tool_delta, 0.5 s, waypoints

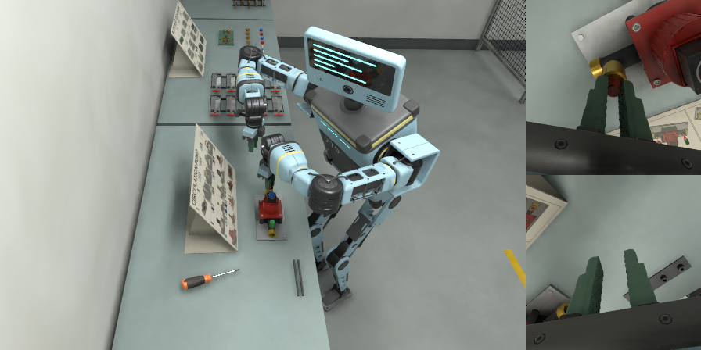R 8 1139 1313, 0 100 0, 43 0 90, 23. L 77 1160 1115, 0 100 0, -58 0 -81, 13. Base. Camera 1260, 3 70 71, 100 -4 0

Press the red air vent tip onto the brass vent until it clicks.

R501499500500500500500 L499501496500500500494 B500500500
